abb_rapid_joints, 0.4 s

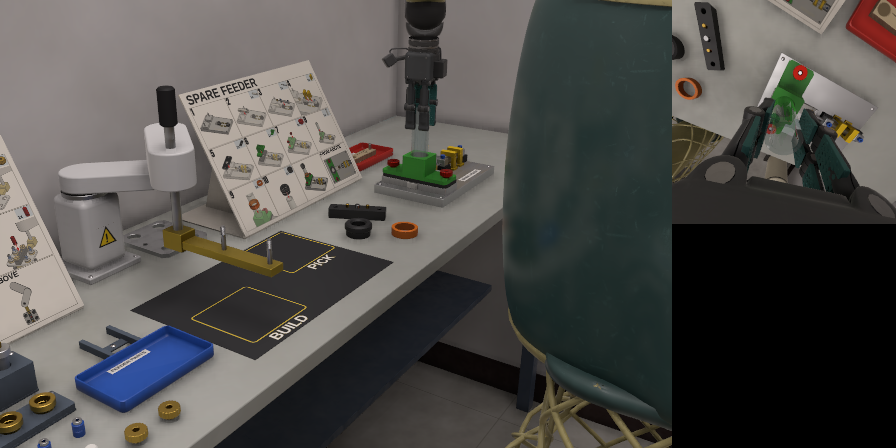R joints 142 0 -35 117 37 -36 111, 587 -494 1021, 0 0 -100, 15 -99 0, 35. Torso joints 685. Base. Camera -132 960 1449, 50 -78 -38, -84 -54 0
MoveAbsJ [141.9,-0.1,-34.7,117.1,36.9,-36.1,111.4], vmax, fine, tool0;
g_MoveTo 35.2;
Set_torso [684.9];
Set_base [0.0,0.0,0.0];

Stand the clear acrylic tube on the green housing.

MoveAbsJ [141.9,-0.1,-34.7,117.1,36.9,-36.0,111.4], vmax, fine, tool0;
g_MoveTo 54.4;
Set_base [0.0,0.1,0.0];
